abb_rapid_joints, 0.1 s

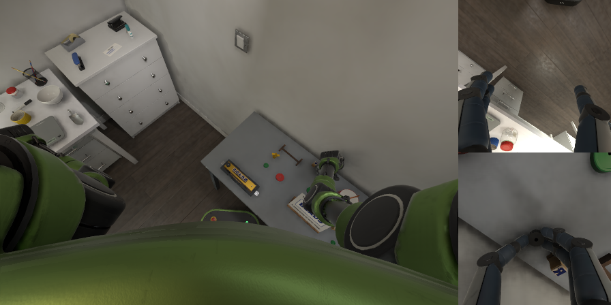R joints 33 14 48 -45 -42 -102, 441 -512 17, 0 0 -100, -16 99 0, 18, tips 0 -17 145, 12 18 147, -12 18 146. L joints 65 31 64 -38 -110 -74, 251 741 262, 0 0 -100, -100 0 0, 126, tips 0 75 145, 12 -74 147, -12 -74 147. Torso joints 828. Base. Camera 91 6 1029, 39 3 -92, 8 -100 0
T_ROB_R: MoveAbsJ [32.7,14.1,47.6,-45.5,-41.9,-102.4], vmax, fine, tool0;
T_ROB_R: g_MoveTo 17.8;
T_ROB_R: Set_thumb [0.0,-17.0,145.4];
T_ROB_R: Set_index [11.5,18.2,146.8];
T_ROB_R: Set_middle [-11.5,17.5,146.3];
T_ROB_L: MoveAbsJ [65.2,31.5,64.2,-38.4,-110.2,-74.3], vmax, fine, tool0;
T_ROB_L: g_MoveTo 126.1;
T_ROB_L: Set_thumb [0.0,75.2,145.4];
T_ROB_L: Set_index [11.5,-74.1,146.5];
T_ROB_L: Set_middle [-11.5,-74.1,146.5];
Set_torso [827.7];
Set_base [0.0,0.0,0.0];

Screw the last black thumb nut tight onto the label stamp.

T_ROB_R: MoveAbsJ [32.7,14.1,47.7,-45.4,-41.9,-102.5], vmax, fine, tool0;
T_ROB_R: g_MoveTo 2.1;
T_ROB_R: Set_thumb [0.0,-9.6,143.2];
T_ROB_R: Set_index [11.5,11.9,145.3];
T_ROB_R: Set_middle [-11.5,13.7,144.8];
